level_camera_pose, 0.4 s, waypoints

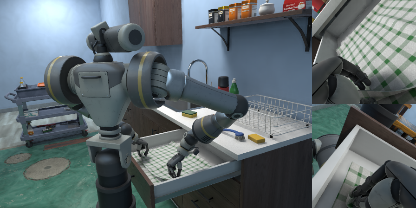R 57 622 977, 4 98 -17, -97 0 -23, 0, tips 12 30 105, 20 39 104, 5 38 105, -8 36 47, -18 35 43. L -114 628 1250, -4 100 5, -85 -1 -53, 20, tips 13 -23 104, 20 -55 106, 5 -56 105, -8 -34 55, -18 -33 50. Camera 1425, -1 25 97, 100 6 0
R514656494504598483403500477000t500500500i500500500m500500500r500500500l500500500 L471657562496600505415499447020t500500500i500500500m500500500r500500500l500500500

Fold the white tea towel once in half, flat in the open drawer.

Rt503528488i495489495m498489493 L469657568496600505415499447020i500501500r500500501l500500501
